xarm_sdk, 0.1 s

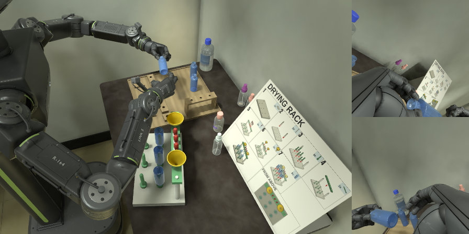R 514 -2 219, -1 91 -42, 98 8 16, 46, tips 12 10 104, 20 68 105, 5 69 106, -8 34 55, -18 33 50. L 545 143 202, -7 -100 1, -98 7 19, 12, tips 13 -27 104, 20 -50 105, 6 -53 105, -8 -36 48, -18 -34 44. Base. Camera 383 -762 875, 15 65 -75, 97 -24 -1
right.set_servo_cartesian([514.2, -1.6, 219.3, 159.2, -63.1, 113.5])
right.set_gripper_position(487)
right.move_thumb(12.2, 9.6, 104.5)
right.move_index(20.4, 68.1, 105.5)
right.move_middle(4.9, 68.6, 105.8)
right.move_ring(-8.2, 33.6, 55.5)
right.move_little(-17.8, 32.7, 49.7)
left.set_servo_cartesian([545.1, 143.3, 202.5, 85.6, -79.1, 0.2])
left.set_gripper_position(128)
left.move_thumb(12.7, -26.7, 104.4)
left.move_index(20.3, -50.2, 105.2)
left.move_middle(5.6, -52.7, 104.8)
left.move_ring(-8.4, -35.5, 48.3)
left.move_little(-18.4, -34.3, 44.1)
base.move(0.0, 0.0, 0.0)

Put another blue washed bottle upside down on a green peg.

right.set_servo_cartesian([526.3, 13.0, 222.0, 166.8, -72.2, 101.5])
right.set_gripper_position(491)
right.move_thumb(12.3, 9.6, 104.5)
right.move_index(20.4, 68.2, 105.5)
right.move_ring(-8.2, 33.5, 55.5)
right.move_little(-17.6, 32.8, 49.8)
left.set_servo_cartesian([543.0, 134.5, 202.4, 50.9, -74.7, 34.5])
left.set_gripper_position(0)
left.move_thumb(13.6, -33.4, 102.5)
left.move_index(19.6, -47.1, 104.2)
left.move_middle(5.4, -50.1, 103.8)
left.move_ring(-8.5, -35.6, 48.0)
left.move_little(-18.1, -34.3, 44.2)
base.move(0.0, -0.1, 0.0)
